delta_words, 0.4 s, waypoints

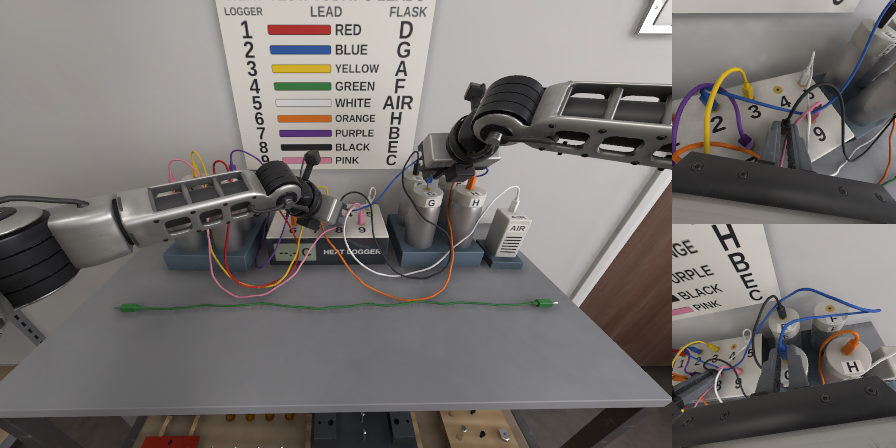R 193 179 488, -5 64 76, 100 -1 7, 11. L 0 290 502, 44 64 63, 82 0 -57, 11. Base. Head -3 31. Camera 1192, 0 52 85, 100 0 0

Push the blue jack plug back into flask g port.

R up 7 away 1 tipaway 0 close 11 L left 1 down 1 away 1 tipaway 0 close 11 B500500500 E501500
